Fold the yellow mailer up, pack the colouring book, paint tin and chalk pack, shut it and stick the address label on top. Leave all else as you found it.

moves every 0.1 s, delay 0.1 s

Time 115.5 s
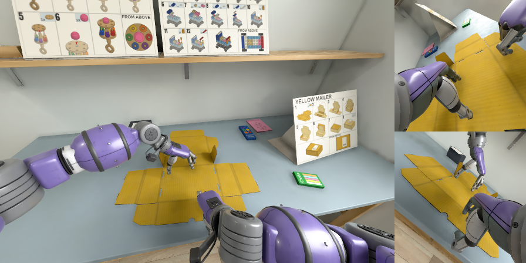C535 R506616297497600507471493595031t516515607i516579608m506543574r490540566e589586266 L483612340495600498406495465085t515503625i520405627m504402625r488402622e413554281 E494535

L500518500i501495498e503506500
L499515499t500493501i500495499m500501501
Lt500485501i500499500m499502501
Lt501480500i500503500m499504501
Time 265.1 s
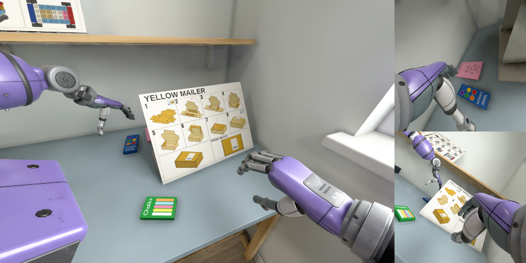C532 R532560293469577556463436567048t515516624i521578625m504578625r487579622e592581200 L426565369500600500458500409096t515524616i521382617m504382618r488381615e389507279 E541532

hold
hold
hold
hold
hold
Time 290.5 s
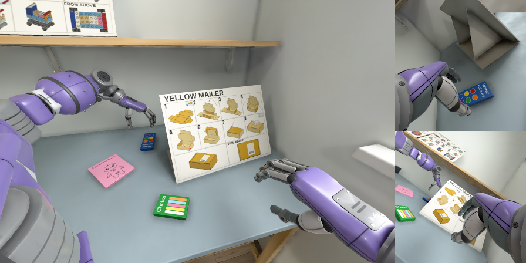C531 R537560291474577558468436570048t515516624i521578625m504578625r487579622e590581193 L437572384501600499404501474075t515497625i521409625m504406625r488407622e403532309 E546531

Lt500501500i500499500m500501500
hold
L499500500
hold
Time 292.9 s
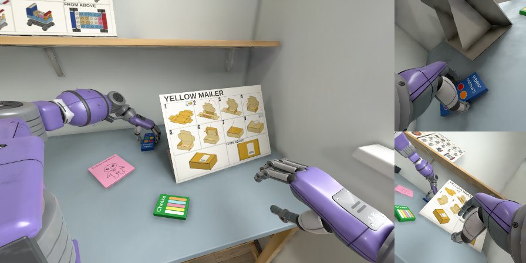C531 R537560291474577558468436570048t515516624i521578625m504578625r487579621e590581194 L441592381500600500402500482051t515486624i521421625m504420625r488420622e403533310 E546531

Lt501482497i500512498m500505499
L499501500
L499499500
L499495500
L499491499
L500487499
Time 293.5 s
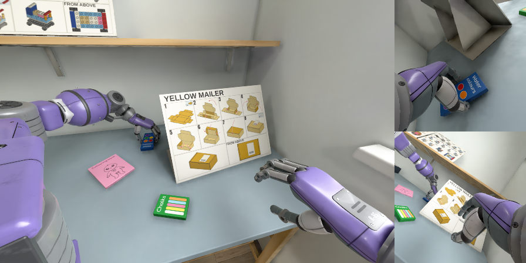C531 R537560291474577558468436570048t515516624i521578625m504578625r487579622e590581193 L441591381500600500402500482050t515486624i521421625m504420625r488420621e403532309 E546531

L501485500
L501489501
hold
hold
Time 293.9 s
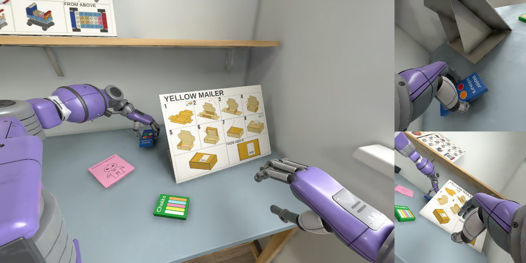C531 R537560291474577558468436570048t515516624i521578625m504578625r487579622e590581194 L441586381500600500402500482050t515486624i521421625m504420625r488420621e402532309 E546531

hold
L498488497500493500500e492501492
L496477494500485500500e485500482
L495474492500482500500
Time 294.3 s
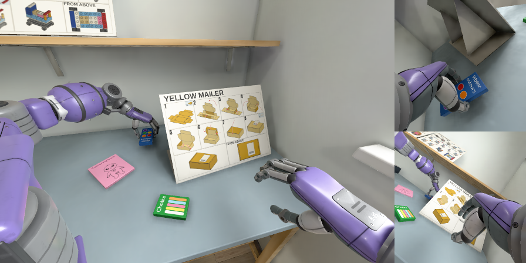C531 R537560291474577558468436570048t515516624i521578625m504578625r487579622e590581193 L440583380500600500403500475050t515486624i521421625m504420625r488420621e401532307 E546531

L495475491500482499500
L495477489500482499500
L494480488500483500500
L494480488500483500500
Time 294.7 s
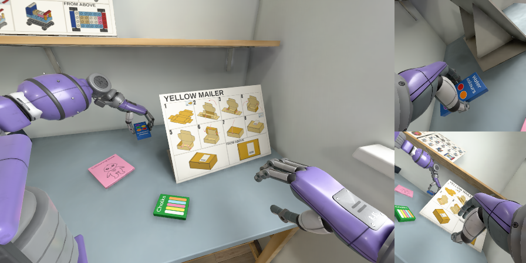C531 R536560291474577558468436570048t515516624i521578625m504578625r487579622e590581194 L438572376500600500414500449050t515486624i521421625m504420625r488420621e394530298 E546531

L495481489500484499500
L497488492500490500500
hold
hold
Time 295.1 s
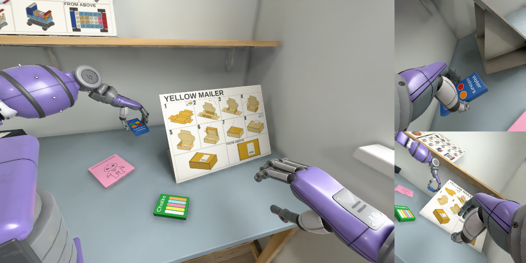C531 R536560291474577558468436570048t515516624i521578625m504578625r487579622e590581194 L436566372500600501425500434050t515486624i521421625m504420625r488420621e390527290 E546531

hold
B499499500
B496497502
B491493505
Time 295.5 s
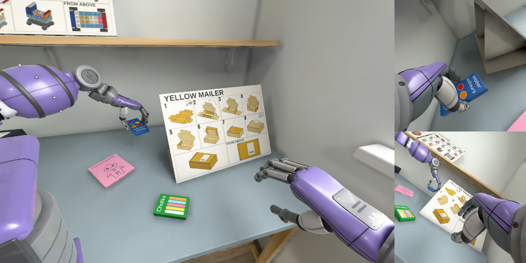C531 R536560291474577558468436570048t515516624i521578625m504578625r487579622e590581194 L436566372500600500425500434050t515486624i521421625m504420625r488420621e390527290 E546531

L499499499 B484488508
B477482511
B472477514
B467474517
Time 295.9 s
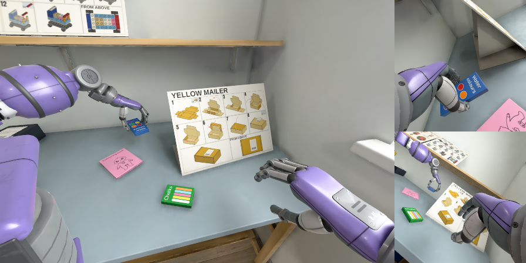C531 R536560291474577558468436570048t515516624i521578625m504578625r487579621e590581195 L436566372500600500424500434050t515486624i521421625m504420625r488420621e391527292 E546531

B462470520
B459468521
Lt500482497i499512499 B457465522
B455463524
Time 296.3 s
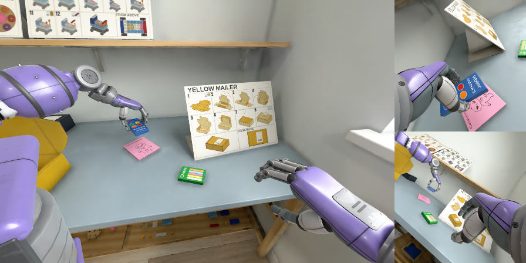C531 R537560291474577558468436570048t515516624i521578625m504578625r487579622e590581196 L436566372500600500424500434050t515486624i521421625m504420625r488420621e391527294 E546531

B453462524
B454464523
B454464524
B458466522
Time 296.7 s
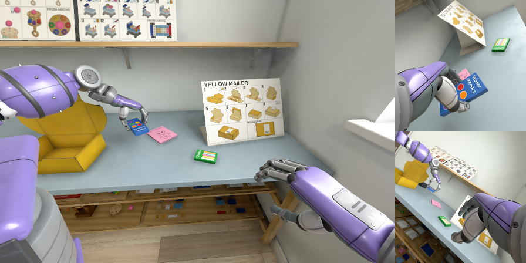C531 R537560291474577558468436570048t515516624i521578625m504578625r487579622e590581196 L436566372500600500424500434050t515486624i520421626m504420625r488420621e391527294 E546531

B461468520
B464470519
B468474517
B473479514
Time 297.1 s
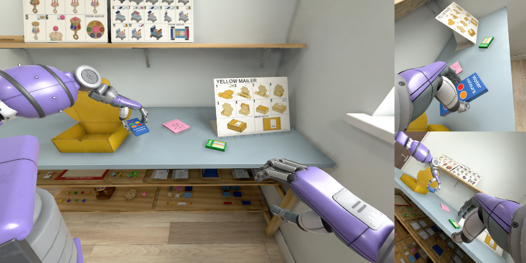C531 R537560291474577558468436570048t515516624i521578625m504578625r487579622e590581195 L436566372500600501424500434050t515486624i520421626m504420625r488420621e391527293 E546531

B479485510
B485489507
B492494504
hold
